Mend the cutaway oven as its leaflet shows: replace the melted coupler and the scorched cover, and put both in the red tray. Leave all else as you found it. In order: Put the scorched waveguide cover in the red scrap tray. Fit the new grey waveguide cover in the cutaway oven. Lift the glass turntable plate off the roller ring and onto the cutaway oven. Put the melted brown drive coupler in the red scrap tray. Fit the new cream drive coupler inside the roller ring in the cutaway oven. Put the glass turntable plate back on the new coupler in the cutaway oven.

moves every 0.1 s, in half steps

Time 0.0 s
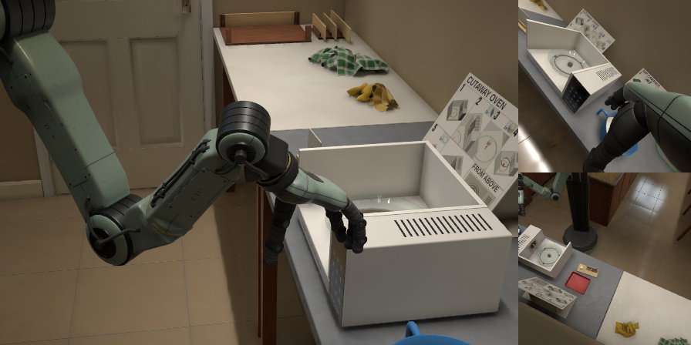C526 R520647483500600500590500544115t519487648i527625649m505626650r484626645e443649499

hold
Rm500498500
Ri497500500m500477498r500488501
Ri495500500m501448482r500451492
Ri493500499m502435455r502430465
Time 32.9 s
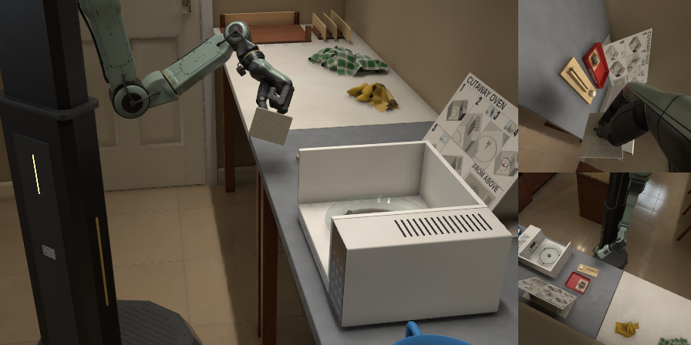C526 R510673668484571431599507485000t519545648i522563650m508554576r486551567e413661686

B438504439
B439504442
B440503444
B442503446
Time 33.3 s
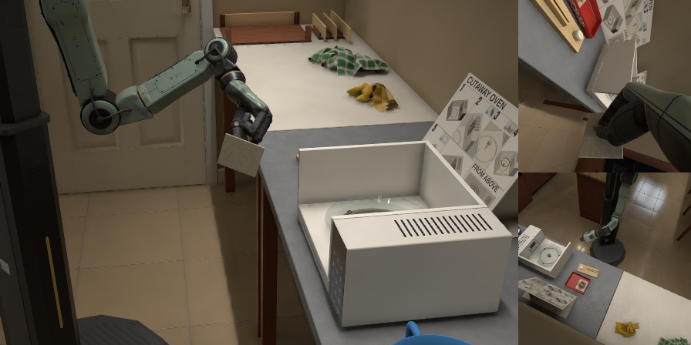C526 R493673629473571435595507469000t519545648i522563650m508554576r486551567e399661660

B446503448
B450503452
B455502457
B461502463
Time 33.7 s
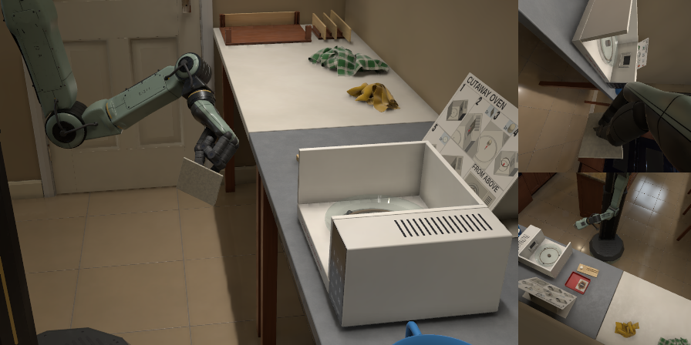C526 R469673592463571440588507453000t519545648i522563650m508554576r486551567e384661641

B466502468
B472501474
B479501481
R502500503 B486501487
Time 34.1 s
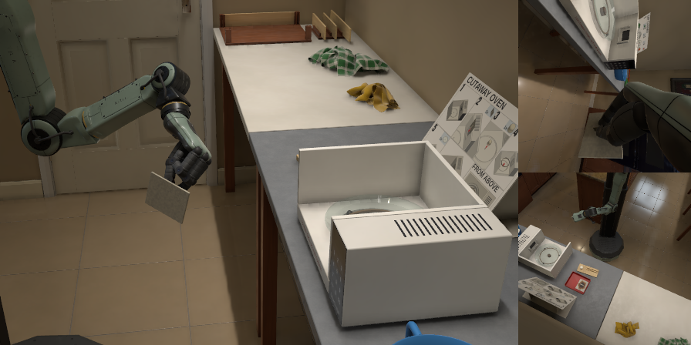C526 R455673576458571443584507447000t519545649i522563650m508554576r486551567e374661631

B493501493
B500501495
B506501490
B511501481
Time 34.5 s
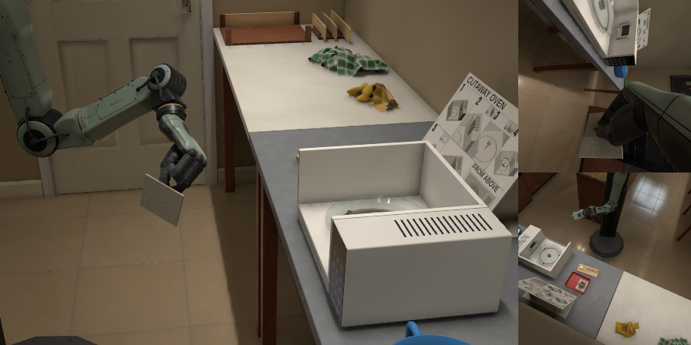C526 R453673573457571444583507445000t519545649i522563650m508554576r486551567e373661630

R503500501 B517500472
R502500499 B522500464
B526500457
B530499450
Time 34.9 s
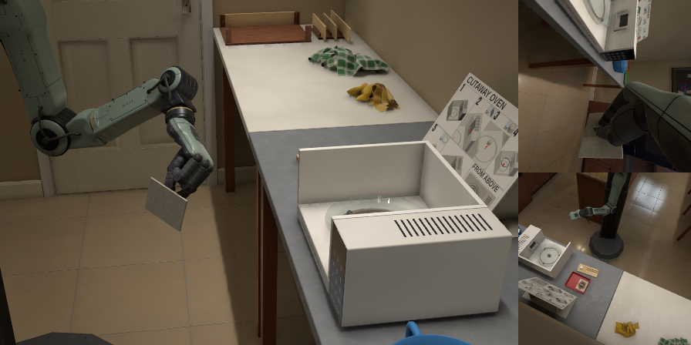C526 R456673567452571448578507438000t519545649i522563650m508554576r486551567e382661632

R500500500 B534499443
B538498439
B541498434
B542497432
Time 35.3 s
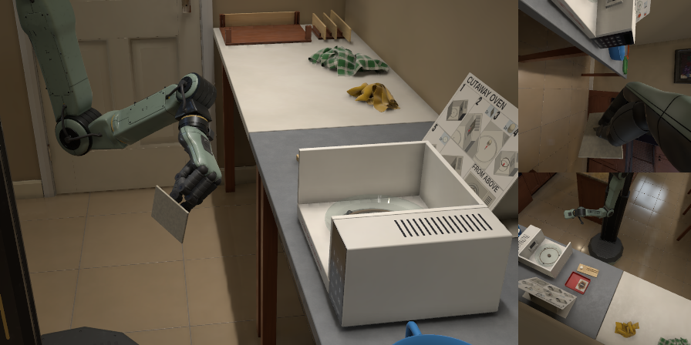C526 R460673556444571457566507425000t519545649i522563650m508554576r486551567e397661632

B544497430
R499500498 B545497430
B545496430
B545496430
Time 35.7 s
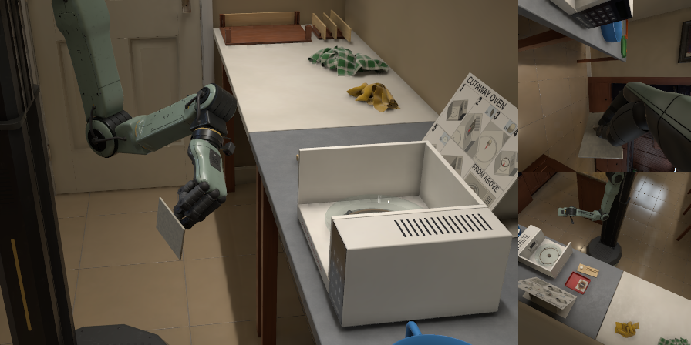C526 R461673541436571470549507413000t519545649i522563650m508554576r486551567e416661628

B544496435
B541497439
B539497443
Rt509526489 B536497447
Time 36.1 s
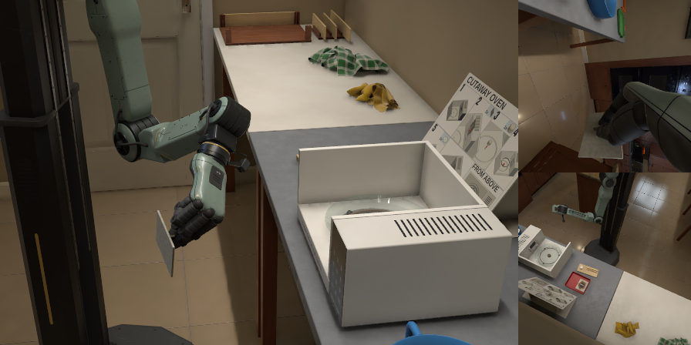C526 R460673527432571482532507405000t519545649i522563650m508554576r486551567e432661621

B532497454
B528498461
B524498468
B519498475
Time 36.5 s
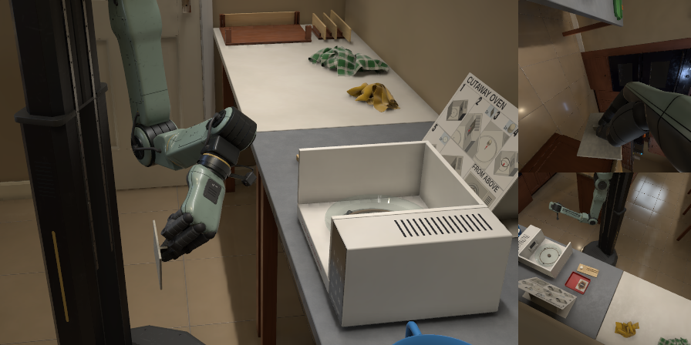C526 R458673518430571491520507402000t520545648i522563650m508554576r486551567e443661615

B514499482
R501498502500498500500 B508499490
hold
hold
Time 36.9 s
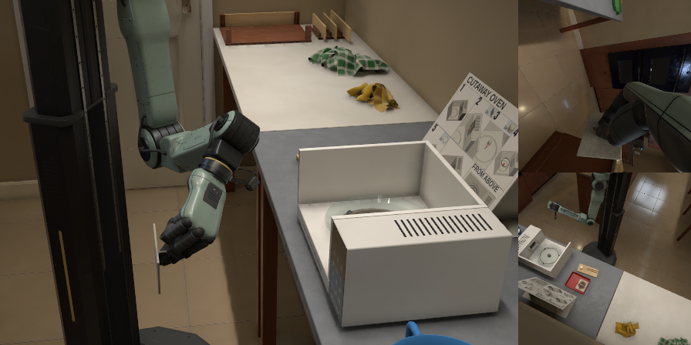C526 R458673515430571494516507402000t520545648i522563650m508554576r486551567e446661613

hold
hold
hold
hold
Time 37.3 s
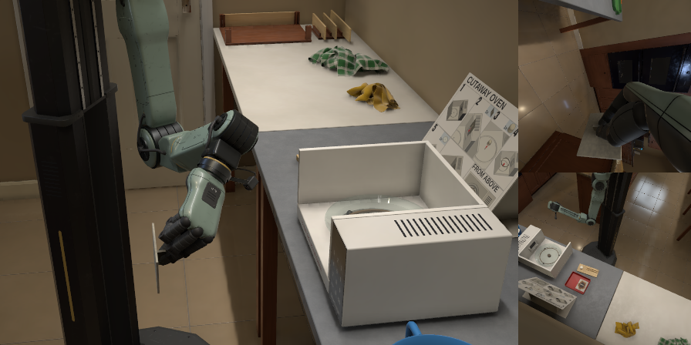C526 R458673515430571494516507402000t520545648i522563650m508554576r486551567e446661613

hold
R505496504499498498500 B500500500
R535478518497486495500
R569460535493476493500
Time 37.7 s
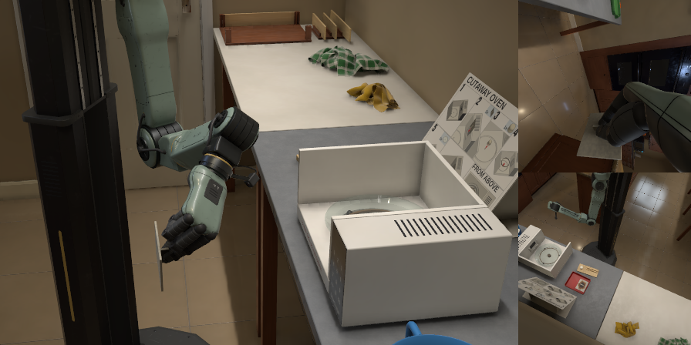C526 R459672515431572492518507402000t520545648i522563650m508554576r486551567e445661614

R583452543491470489500
R584456545491470489500
R582456546491470489500
R582454546493468488500
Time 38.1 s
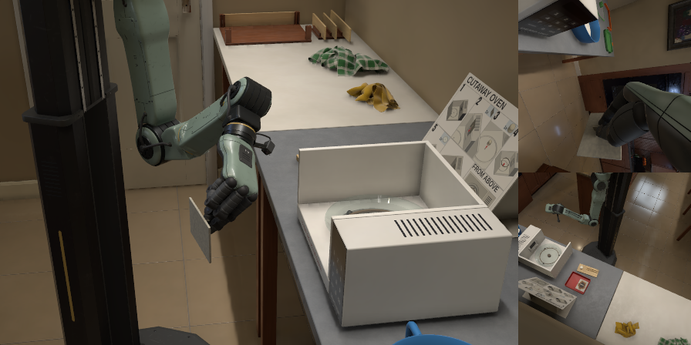C526 R480661525442575469543496410000t520545648i522563650m508554576r486551567e445662618

R579454545493468488500
R579456545493468488500
R578458543493468488500
R578460543493468488500
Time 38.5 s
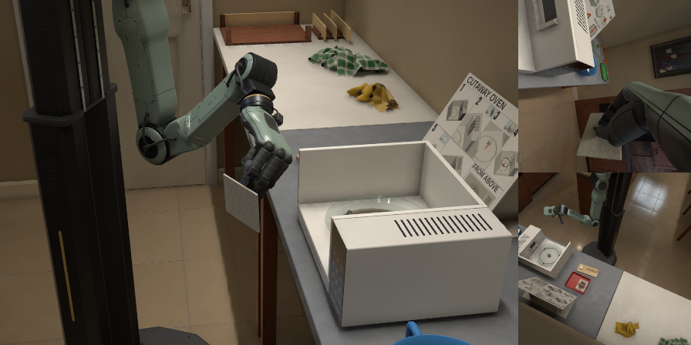C526 R497652533456577454561488421000t520545648i522563650m508554576r486551567e445662620

R581466544493468488500
R585470542493466488500
R590474539493466488500
R589478537493466488500
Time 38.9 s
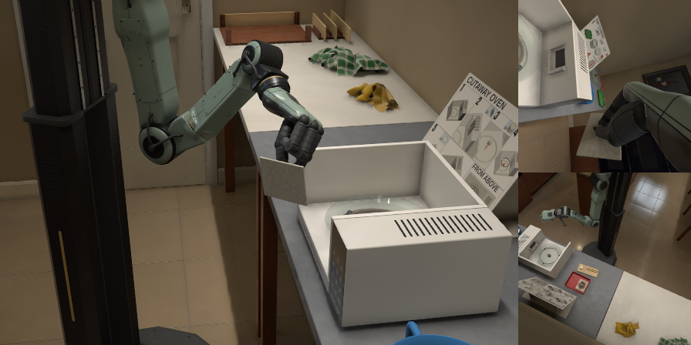C526 R516645542476577441577478440000t520545648i522563650m508554576r486551567e447662621

R589488537493466488500
R589500537494466490500
R591510533494464490500
R595516524494464490500
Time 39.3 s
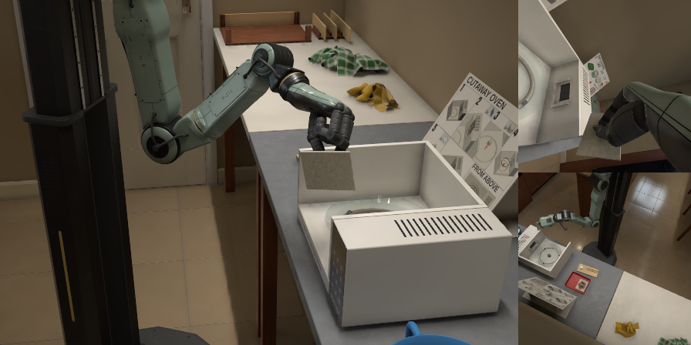C526 R539643551500574433588468465000t520545648i522563650m508554576r486551567e448662621

R597524516495466491500
R595532509495466491500
R589542499495468491500
R580546488492472491500t507526490
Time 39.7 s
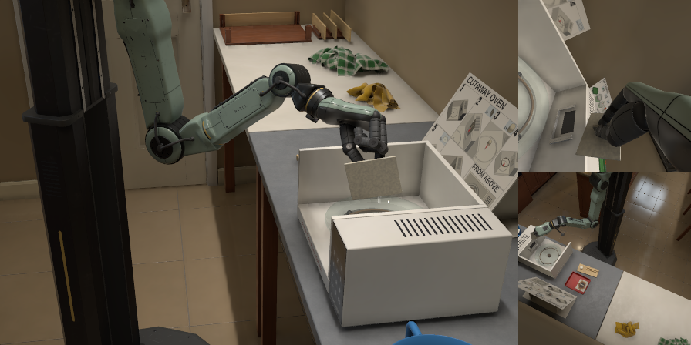C526 R561650553520570432592463488000t521545648i522563650m508554576r486551567e450661620

R566544481492476491500
R547540478494482494500
R526524484497490495500
R507508493
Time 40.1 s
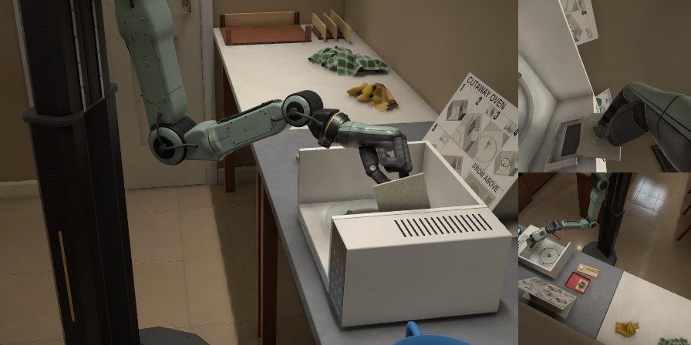C526 R572658550531566432591459502000t520545649i522563650m508554576r486551567e452661618

R500502500
R500500500500498500500
R500500500
hold
